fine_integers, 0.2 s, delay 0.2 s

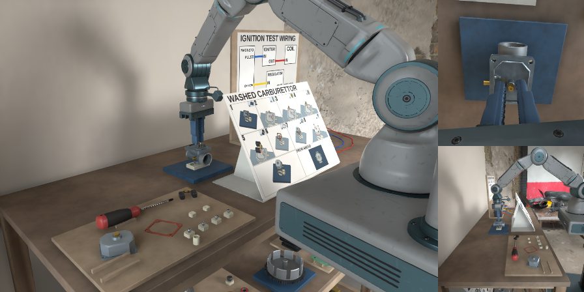R 655 65 108, 0 0 -100, -30 95 0, 13. Base. Camera -223 633 407, 77 -57 -30, -60 -80 0
65474,6541,10751,4708,-31023,-39,1290,0,0,0

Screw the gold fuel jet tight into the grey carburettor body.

65514,6566,10841,16606,-26633,-46,1290,-12,3,-5
